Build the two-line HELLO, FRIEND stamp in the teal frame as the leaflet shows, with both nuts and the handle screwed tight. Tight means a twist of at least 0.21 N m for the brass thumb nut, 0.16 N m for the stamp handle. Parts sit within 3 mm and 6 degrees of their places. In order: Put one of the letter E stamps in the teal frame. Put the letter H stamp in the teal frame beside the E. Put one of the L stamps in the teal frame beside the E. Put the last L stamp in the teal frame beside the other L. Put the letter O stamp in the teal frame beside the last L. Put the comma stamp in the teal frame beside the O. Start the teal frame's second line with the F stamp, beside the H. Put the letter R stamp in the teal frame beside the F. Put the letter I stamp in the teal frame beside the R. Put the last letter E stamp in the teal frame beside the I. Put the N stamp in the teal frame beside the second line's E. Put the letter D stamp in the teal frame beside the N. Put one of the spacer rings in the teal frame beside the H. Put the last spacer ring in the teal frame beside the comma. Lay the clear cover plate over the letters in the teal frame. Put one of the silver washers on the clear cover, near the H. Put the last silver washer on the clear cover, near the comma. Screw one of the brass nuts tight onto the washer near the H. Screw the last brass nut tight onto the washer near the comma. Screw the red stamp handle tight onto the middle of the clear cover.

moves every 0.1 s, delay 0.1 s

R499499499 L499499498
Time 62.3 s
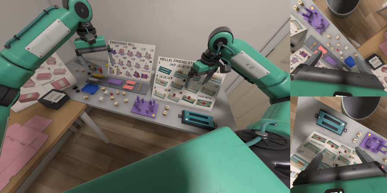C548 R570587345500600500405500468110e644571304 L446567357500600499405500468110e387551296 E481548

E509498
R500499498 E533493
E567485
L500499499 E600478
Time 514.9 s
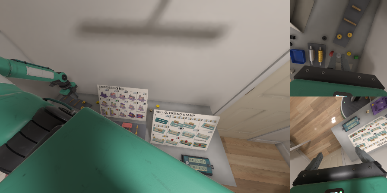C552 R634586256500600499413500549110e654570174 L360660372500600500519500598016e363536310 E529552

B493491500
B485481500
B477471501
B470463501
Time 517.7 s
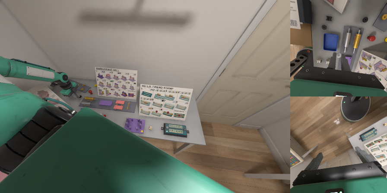C552 R634586256500600499413500549110e654569174 L364660371500600500519500598016e363535309 E529552

L543498486
L547498486
L549499485
L549498484
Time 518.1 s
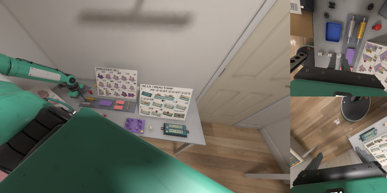C552 R634586256500600499413500549110e653570174 L381659366500600500519500598016e364532310 E529552

L548497484
L547497485500499499500
L547498485
L547499485
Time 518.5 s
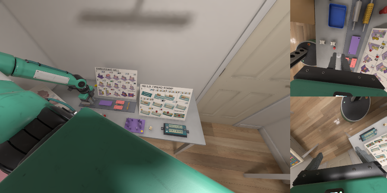C552 R634586256500600499413500549110e653570174 L401659360500600500518500598016e365533312 E529552

L547499487
L547498488
L547497488
L548498487
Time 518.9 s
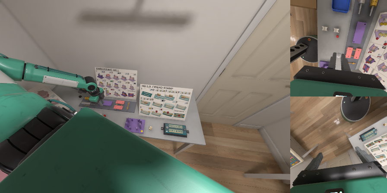C552 R634586256500600499413500549110e653569174 L421658354500600500518500598016e364542314 E529552

L548499486
L548500487500499500500
L548499487
L547499485
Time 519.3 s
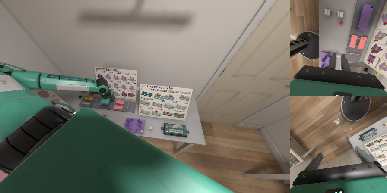C552 R634586256500600499413500549110e653569174 L441658349500600500517500599016e364563316 E529552

L546499485
L546500485
L547501485500499500500
L548502484
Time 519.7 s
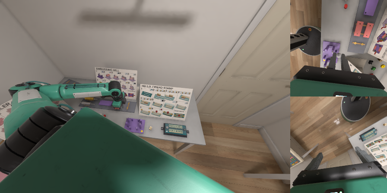C552 R634586256500600499413500549110e653569174 L461658343500600500517500599016e372589319 E529552

L549503484
L548504484
L548504485500499500500
L547504486
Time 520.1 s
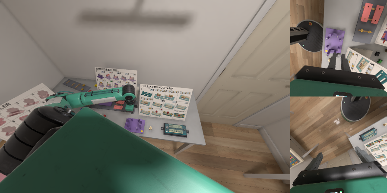C552 R634586256500600499413500549110e653569174 L482659336500600500516500599016e390611323 E529552

L547505486
L546505487
L546505489500499499500e549518509
L546504490e548510513
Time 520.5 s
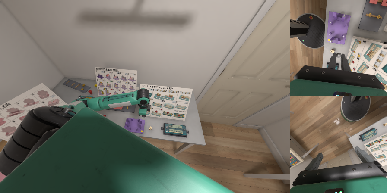C552 R634586256500600499413500549110e653569173 L502662331500600500515500599016e411624326 E529552

L548505491e550509511
L549506492e552512504
L550508491e552512499
L549509490
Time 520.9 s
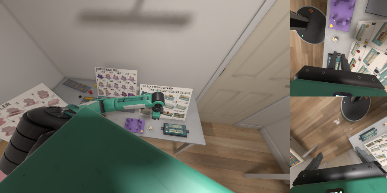C552 R634586256500600499413500549110e653569173 L523664327500600500514500599016e432629329 E529552

L547510490
L546510492
L546510493
L547510492
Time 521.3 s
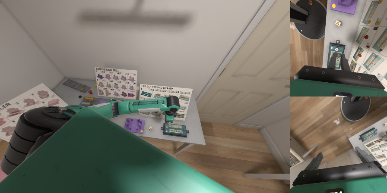C552 R634586256500600499413500549110e653569173 L546669323500600500514500599016e457633327 E529552

L547510491
L547509492
L546510493
L544512494
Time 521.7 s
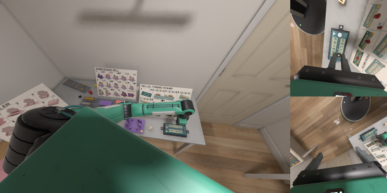C552 R634586256500600499413500549110e652569174 L567674319500600500514500599016e476632323 E529552

L537513496
L527514497
L514513498
L503513498
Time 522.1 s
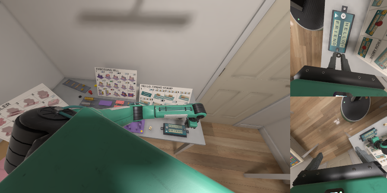C552 R634586256500600499413500549110e652569174 L580679318500600500514500599016e487630319 E529552

L498511498
L497510498
L498508499
L498507499
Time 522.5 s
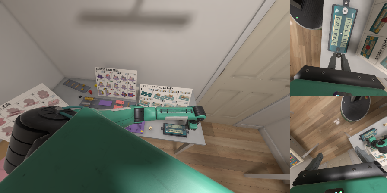C552 R634586256500600499413500549110e652569174 L582684317501600500514500599016e488631317 E529552

L499505499
L499503499
hold
hold
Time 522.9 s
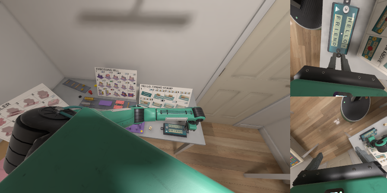C552 R634586256500600499413500549110e652569174 L582687317500600500514500599016e487631316 E529552

L499499500
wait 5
L497499500
hold
hold
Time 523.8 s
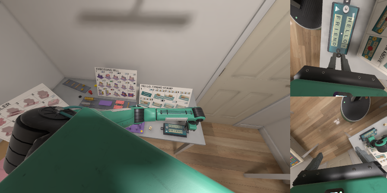C552 R634586256500600499413500549110e652569174 L581687317501600500514500599016e487631316 E529552

hold
L499500499
L500502499
L500504499
L500505499
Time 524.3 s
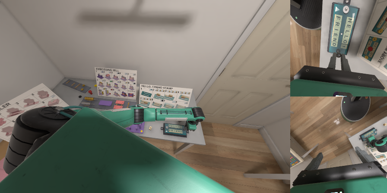C552 R634586256500600499413500549110e652569174 L581688317501600500514500599016e487632316 E529552

L499506499
L499507498
L499506499
L499505499
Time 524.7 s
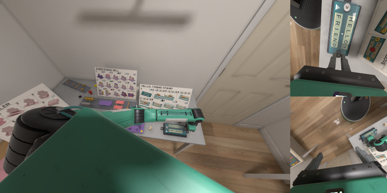C552 R634586256500600499413500549110e652569174 L582691316500600500514500599016e488632315 E529552

L499503500
L499502500
hold
hold
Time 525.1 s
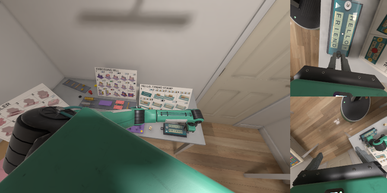C552 R634586256500600499413500549110e652569174 L582693316500600500514500599016e488632315 E529552

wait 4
L499499499
L499500499
L500500499
L500500499
L499500499
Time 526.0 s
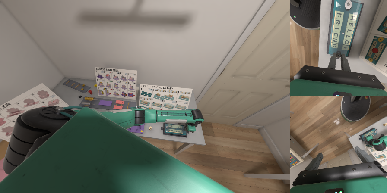C552 R634586256500600499413500549110e652569174 L582693316500600500514500599016e488632314 E529552

hold
hold
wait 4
L499500499
hold
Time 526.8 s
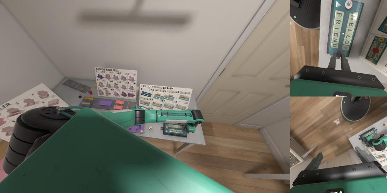C552 R634586256500600499413500549110e652569174 L582694316500600500514500599016e488632314 E529552

L499500500
hold
L498500500
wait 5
L499499500
L499500500
L499501499
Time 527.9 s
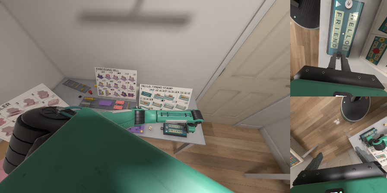C552 R634586256500600499413500549110e652569174 L582694316501600500514500599016e488633314 E529552

L499502499
L499502499
L499502500
hold
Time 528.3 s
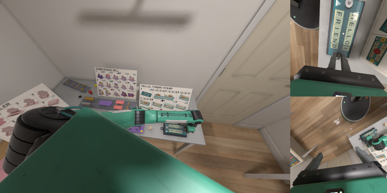C552 R634586256500600499413500549110e652569174 L582695316501600500514500599016e489633314 E529552

L499500500
hold
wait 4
L498499500500500500515
L498499500500500500510
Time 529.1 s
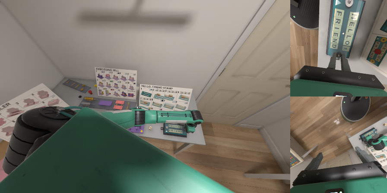C552 R634586256500600499413500549110e652569174 L582696316500600500514500599016e489633314 E529552

hold
hold
hold
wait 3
L500491499
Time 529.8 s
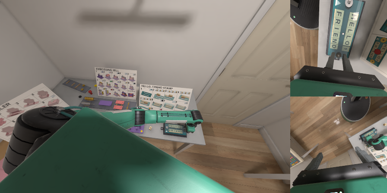C552 R634586256500600499413500549110e652569174 L582696316500600500514500599026e489633314 E529552

L500481499
L497471501
L491466502
L477469506
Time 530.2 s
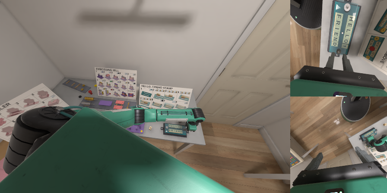C552 R634586256500600499413500549110e652569174 L582687316501600500514500599026e488632315 E529552

L463476509500500501516
L454482511e461502518
L451485510
L451486510500501500500
